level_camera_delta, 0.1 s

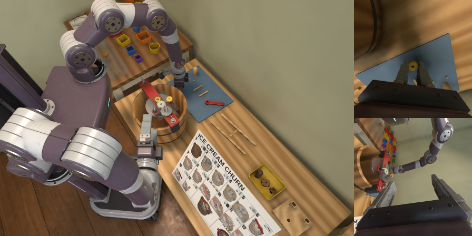R -140 687 384, 3 0 100, 0 -100 0, 94. L -58 1031 796, 0 100 0, 3 0 100, 24. Base. Camera 1078, -6 86 51, 100 8 0

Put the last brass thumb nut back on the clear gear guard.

R500500500 L500497500500500500476 B500500500
